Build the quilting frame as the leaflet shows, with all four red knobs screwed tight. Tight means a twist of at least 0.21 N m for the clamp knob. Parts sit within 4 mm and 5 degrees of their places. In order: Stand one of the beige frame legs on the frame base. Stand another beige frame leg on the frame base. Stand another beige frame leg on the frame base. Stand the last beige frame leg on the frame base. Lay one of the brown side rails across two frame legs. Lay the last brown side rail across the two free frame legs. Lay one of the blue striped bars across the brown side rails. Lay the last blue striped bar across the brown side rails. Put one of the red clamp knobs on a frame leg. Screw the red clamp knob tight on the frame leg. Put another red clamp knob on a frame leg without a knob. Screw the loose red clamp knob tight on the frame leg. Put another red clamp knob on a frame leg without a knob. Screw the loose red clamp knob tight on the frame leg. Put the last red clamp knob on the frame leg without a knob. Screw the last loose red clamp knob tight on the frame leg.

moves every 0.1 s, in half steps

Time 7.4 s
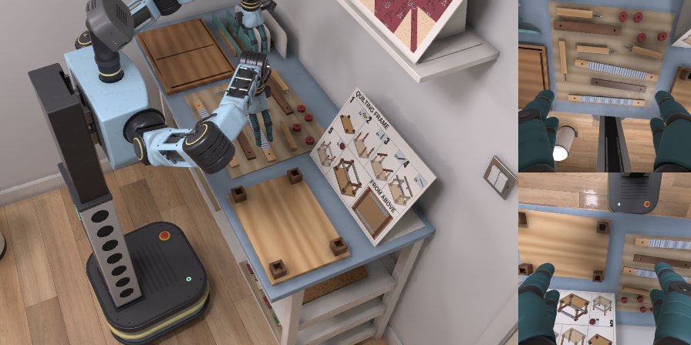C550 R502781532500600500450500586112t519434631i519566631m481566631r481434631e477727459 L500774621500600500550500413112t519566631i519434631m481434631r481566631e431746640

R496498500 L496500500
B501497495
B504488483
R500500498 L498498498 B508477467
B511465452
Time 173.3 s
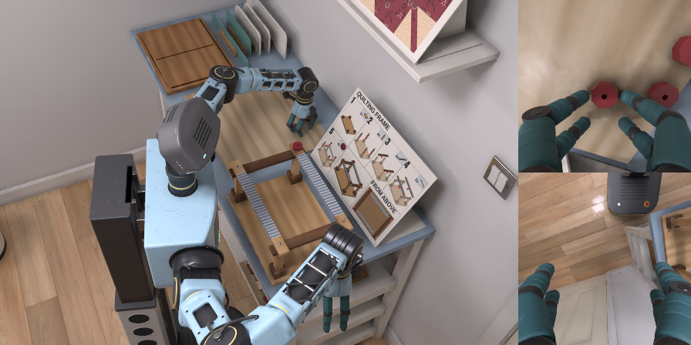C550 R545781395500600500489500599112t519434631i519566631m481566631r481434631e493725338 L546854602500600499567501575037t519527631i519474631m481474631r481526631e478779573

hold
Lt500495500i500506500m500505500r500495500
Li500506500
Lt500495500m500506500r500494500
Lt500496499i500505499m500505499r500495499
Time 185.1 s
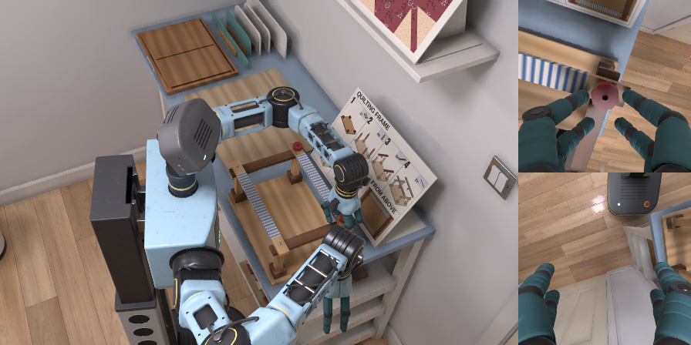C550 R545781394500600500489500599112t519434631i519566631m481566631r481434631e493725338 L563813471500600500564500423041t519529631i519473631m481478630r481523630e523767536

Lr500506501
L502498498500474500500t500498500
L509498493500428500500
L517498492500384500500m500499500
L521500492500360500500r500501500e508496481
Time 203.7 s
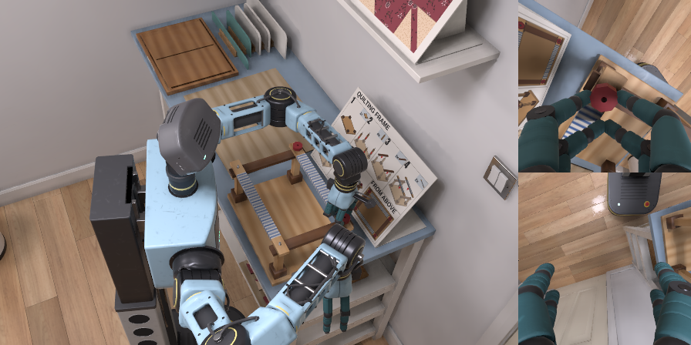C550 R545781395500600500489500599112t519434631i519566631m481566631r481434631e493726338 L563814477500600500442500419023t519519630i519479631m481495625r481505625e521770540

L517498514500652500500t500487495i500524490m500504498r500495498
L519498510500652500500t500490496i500520492m500501500r500499500
L520498504500652500500t500491497i500517494m500499501r500501501
L520498500500652500500t500491498i500516495m500498501r500502501e507490487
L521498494500652500500i500515495r500502501e508488485
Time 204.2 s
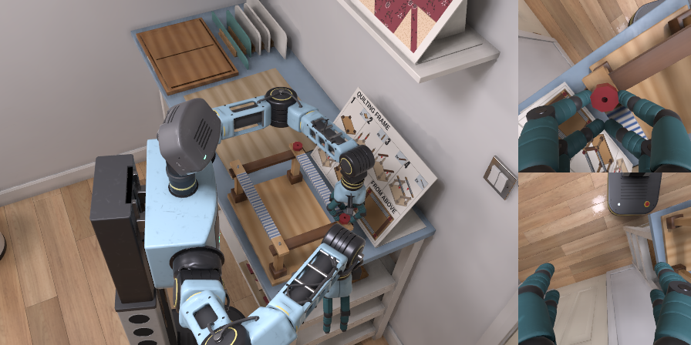C550 R545781395500600500489500599112t519434631i519566631m481566631r481434631e493726338 L568814478500600500404500527025t519520630i519479631m481492626r481507627e521769539

L519498490500652500500t499492497i500514495m500498500
L516498486500652500500t499492497r500502500
L512498481500654500500t500493498i500513496m500497501r500503501
L506498479500654500500t500491497i500514495m500500501r500501500
L503496476500652500500t500488496i500518493m500504498r500496498e508494479
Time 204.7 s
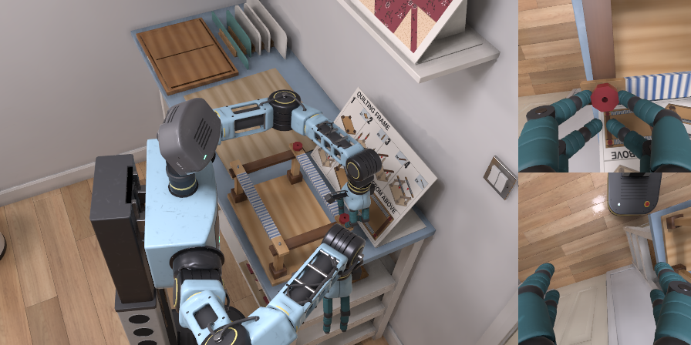C550 R545781395500600500489500599112t519434631i519566631m481566631r481434631e493725338 L571814475500600500471500596025t519521630i519479631m481490627r481510627e523768534

L496496477500652500500t500487496i500520492m500506497r500494497e506490485
L490496477500652498500t500485496i500522492m500507497r500492497e505492487
L486498480500652500500i500521492r500495498e503492492
L482498482500652500500
L479498486500652500500t500488496i500518494m500501500r500499500
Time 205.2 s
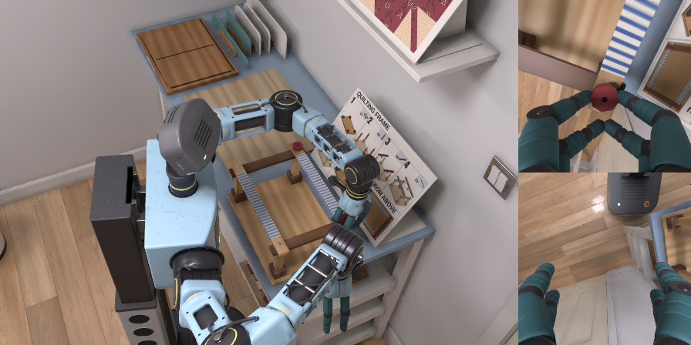C550 R545781395500600500489500599112t519434631i519566631m481566631r481434631e493726338 L569814470500600500580500561024t519520631i519479631m481494626r481506626e524767532

L475498489500652500500t500491497i500515495m500497501r500503501
L474498495500652500500t500493498i500511496m500495502r500506502
L474498501500652500500t500495499i500509498m500493503r500507503e495498513
L475498507500652500500m500494503r500506503e494494515
L477498512500644500500t500496499i500507498m500498501r500502501
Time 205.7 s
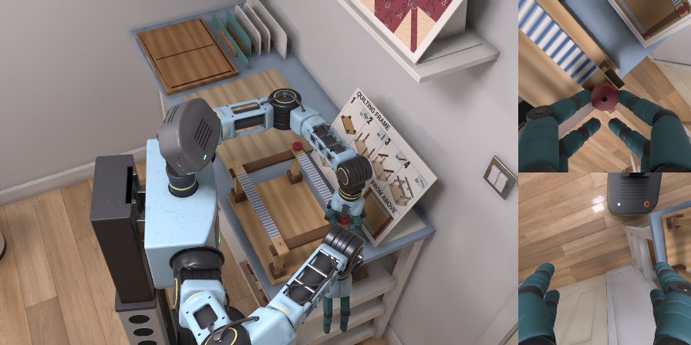C550 R545781395500600500489500599112t519434631i519566631m481566631r481434631e493725338 L565814470501600500590499456026t519521631i519478631m481487629r481513629e524767534

L483498510500602500500t500498499i500503499m500502499r500498499
L489498507500554500500t500501500i500499500
Lt500503500i500497500m500500499r500500499
Lt500505500i500495500m500496500r500504500
Lt500509500i500491500m500487502r500513502
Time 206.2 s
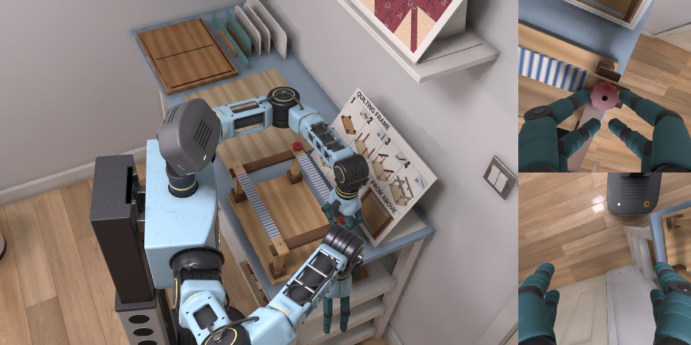C550 R545781395500600500489500599112t519434631i519566631m481566631r481434631e493726338 L563813471501600500570499428034t519525631i519475632m481487628r481514628e523767536

Lt500506500i500495500m500486503r500514503
Lm500488502r500512502
Lm500492502r500508502
Lt500499500m500495501r500505501
L498500500500494500500
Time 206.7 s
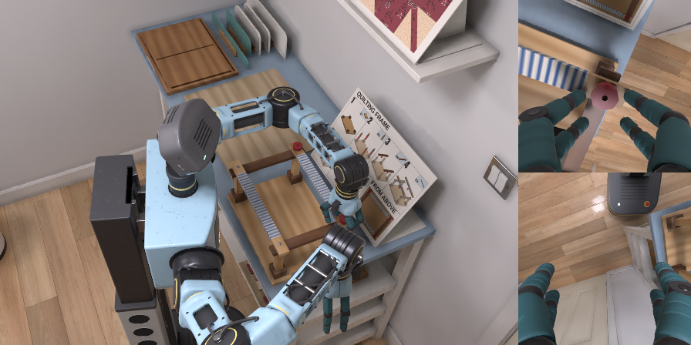C550 R545781395500600500489500599112t519434631i519566631m481566631r481434631e493726338 L563813471501600500570499428042t519529631i519471632m481472631r481528631e523767536

L504498496500454500500
L511498493500410500500
L517498492500376500500
L519500494500364500500e506498485
L520500498500360500500e506498485
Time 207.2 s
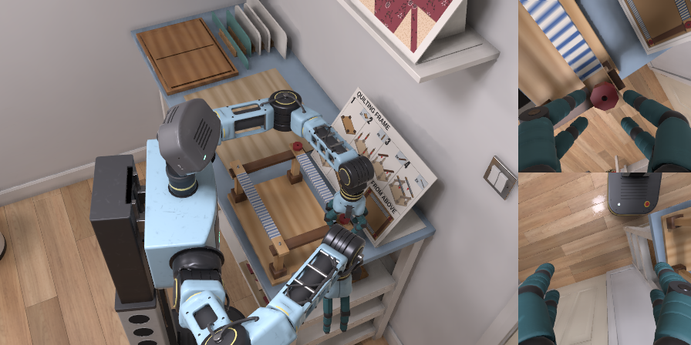C550 R545781394500600500489500599112t519434631i519566631m481566631r481434631e493725338 L566813469500600500600500491042t519529631i519471632m481471631r481529631e524767533

L520498504500358500500e503498490
L519498510500358500500e503502492
L517498514500358498500e500498500
L514498516500360498500
L510498519500360498500
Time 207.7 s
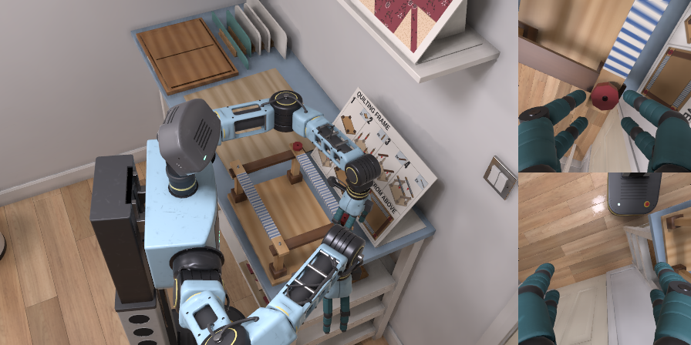C550 R545781395500600500489500599112t519434631i519566631m481566631r481434631e493726338 L570813471500600500559499581042t519529631i519471632m481471631r481529631e524767532

L506498523498360500500
L501500524498358500500
L497500524498358500500e494500515
L493500523500358500500
L490500521500360500500
